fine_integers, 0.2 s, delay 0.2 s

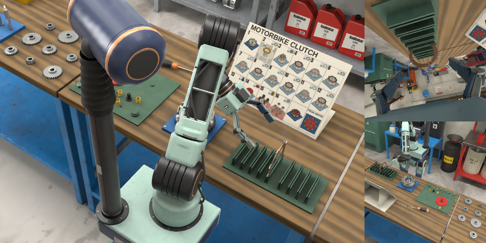R 444 -64 1037, 0 -82 -58, 100 1 -1, 133. Base. Camera -551 -352 2113, 59 36 -72, 56 -83 5
44423,-6385,103721,16382,16592,-8550,13311,0,0,0

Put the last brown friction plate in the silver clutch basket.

44004,-11219,99258,16249,16435,-8666,13311,0,25,0
